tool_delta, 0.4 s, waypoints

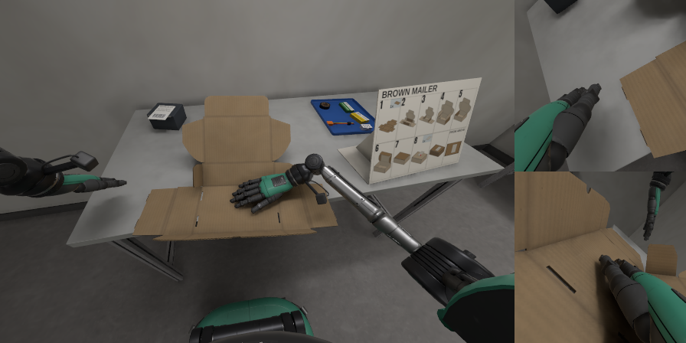R 26 515 302, -31 95 -5, -92 -31 -24, 29, tips 56 104 74, 26 143 97, 4 153 102, -18 144 98, -40 123 85. L -381 398 210, 7 95 -32, 25 -32 -91, 29, tips 55 -104 74, 27 -143 97, 4 -153 102, -17 -145 98, -40 -122 85. Base. Head -8 40. Camera 1272, 1 75 66, 100 -2 0

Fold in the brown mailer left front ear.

R502491516510503501485t500500500i499493507m496475520r500497503l500499500 L566489499497497523500t500500500r500500500l500500500 B500500500
